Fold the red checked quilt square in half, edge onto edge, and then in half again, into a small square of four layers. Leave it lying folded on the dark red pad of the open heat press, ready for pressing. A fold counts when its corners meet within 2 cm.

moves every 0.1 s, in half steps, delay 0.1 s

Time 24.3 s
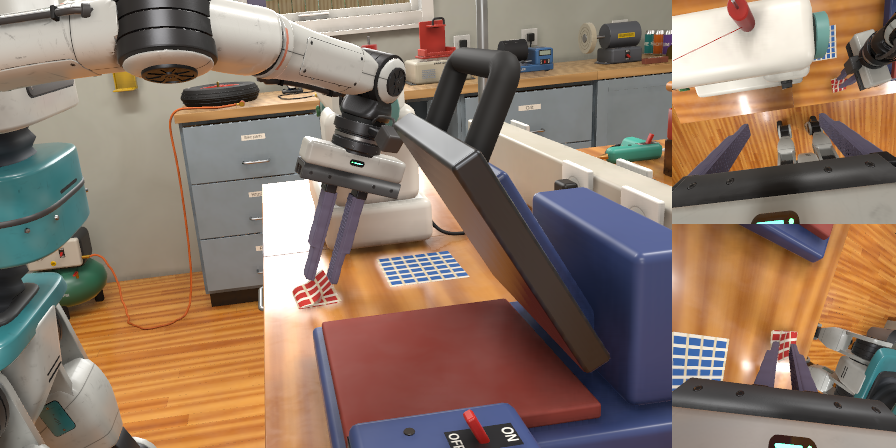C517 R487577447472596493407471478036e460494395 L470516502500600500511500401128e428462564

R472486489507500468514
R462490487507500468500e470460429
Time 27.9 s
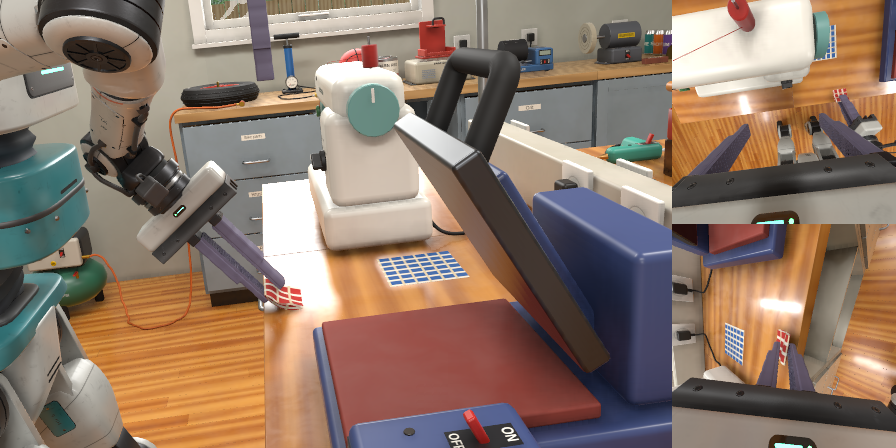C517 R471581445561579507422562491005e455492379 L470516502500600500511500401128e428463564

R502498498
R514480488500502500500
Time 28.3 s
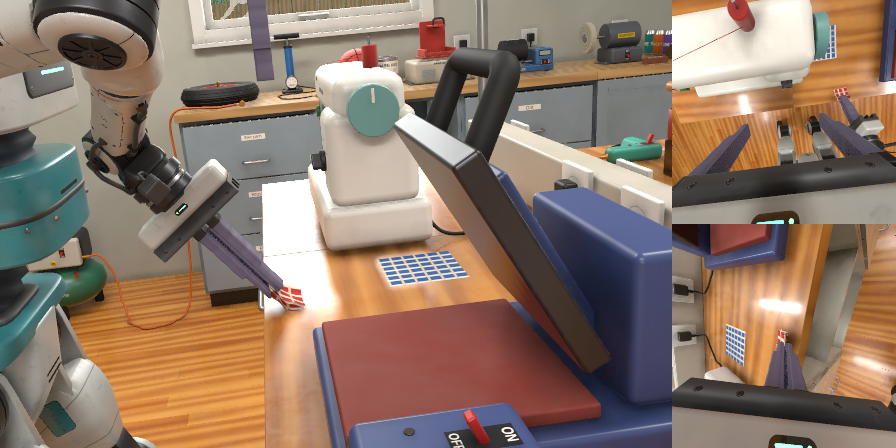C517 R474578443561579506422562492002e452488375 L470517502500600500511500401128e428463564

R533454479500506500500
R518472487e484474485
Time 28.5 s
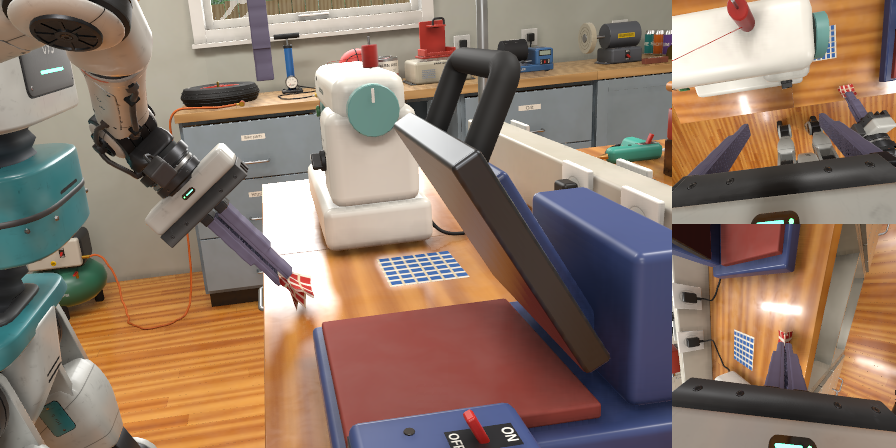C517 R478573440561579505421562494002e449484371 L470516502500600500511500401128e428463564

R506490496
hold
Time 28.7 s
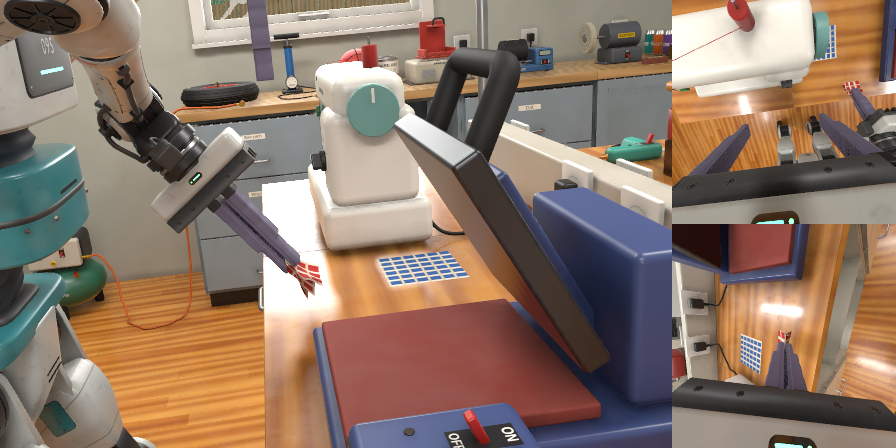C517 R479570439562579504421562495002e448483370 L470516502500600500511500401128e428462564

hold
hold
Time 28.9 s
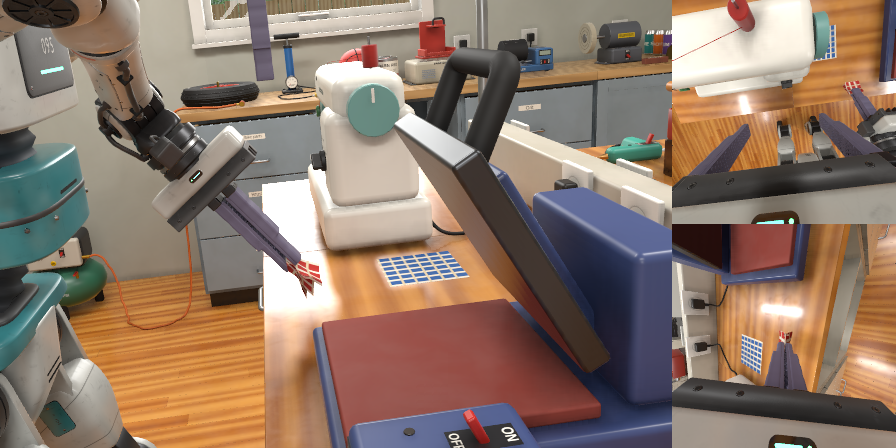C517 R479570439562579504421562495002e448483370 L470516502500600500511500401128e428463564

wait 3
R519490469500502496500
R540476435500504490500e447520418
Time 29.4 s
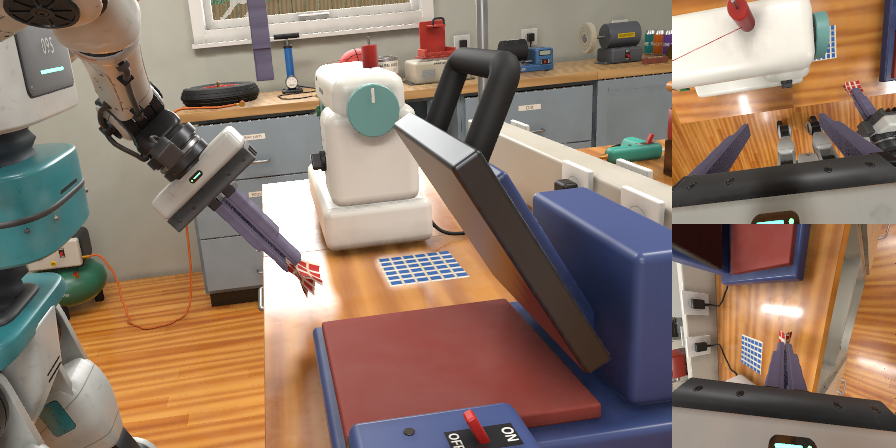C517 R480570438562578504422562495002e446483367 L470517502500600500511500401128e428463564

R555466412502504486500e418544391
R566464398501504484500e402548395
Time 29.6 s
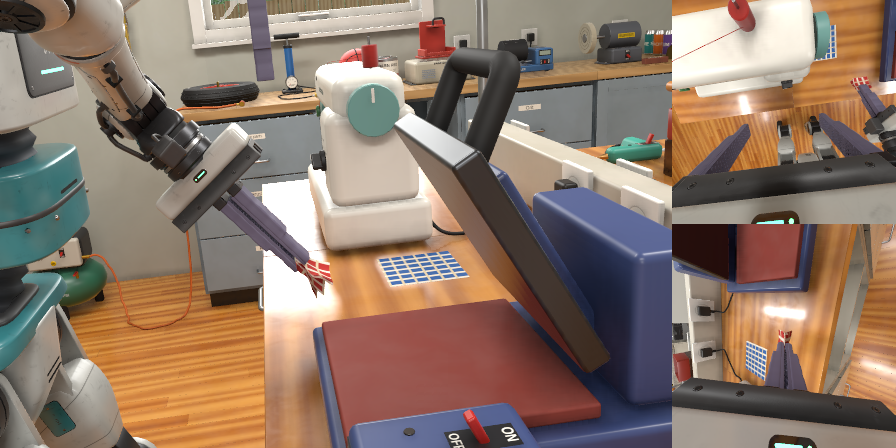C517 R485567430565576503424565497002e437487355 L470517502500600500511500401128e428463564

R568466392501506484500e397546412
R566472394500506486500e402540431
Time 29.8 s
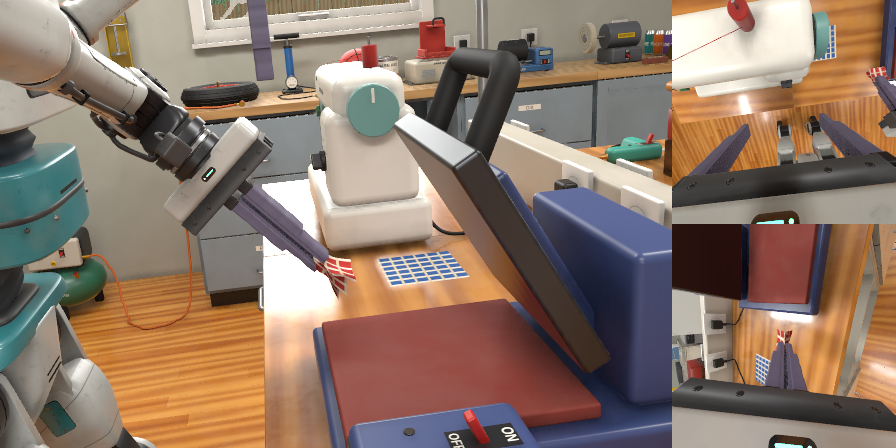C517 R493563418569572502428570498002e426492345 L470517502500600500511500401128e428463564

R560486398498506490500
R553500404498508492500
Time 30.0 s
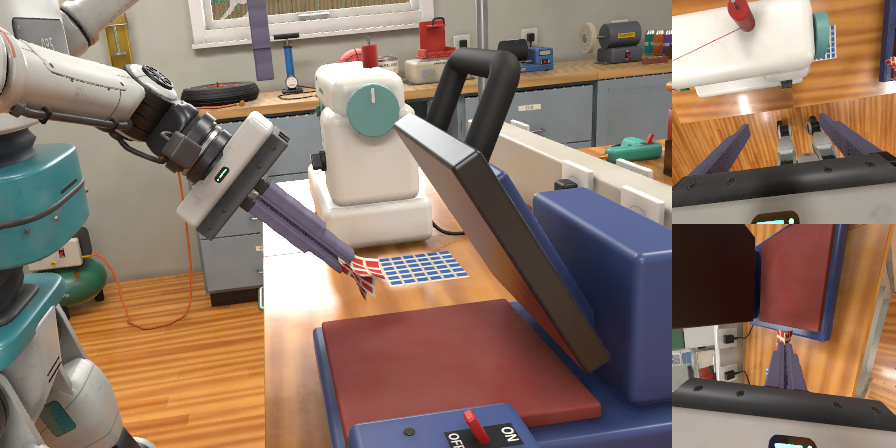C517 R500560406573569501431573500002e417496340 L470516502500600500511500401128e428462564

R549506408498508492500
R547506410500506494500
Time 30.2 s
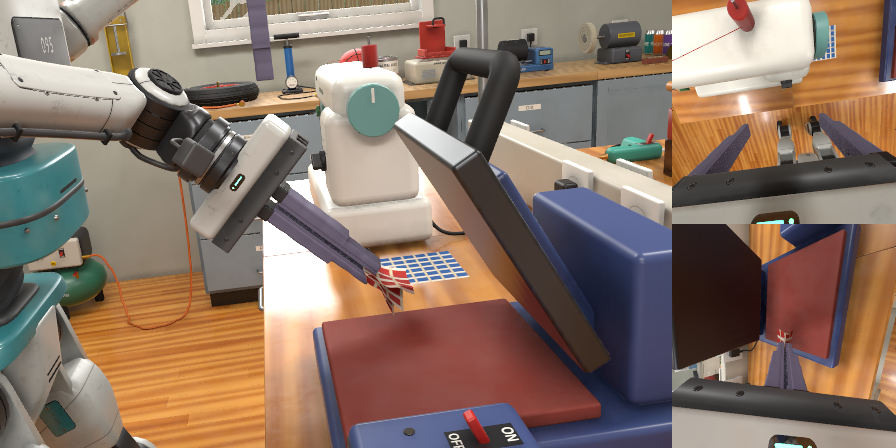C517 R505561396575567498433575501002e411498337 L470516502500600500511500401128e428462564

R539508421500506496500
R530510439500506496500
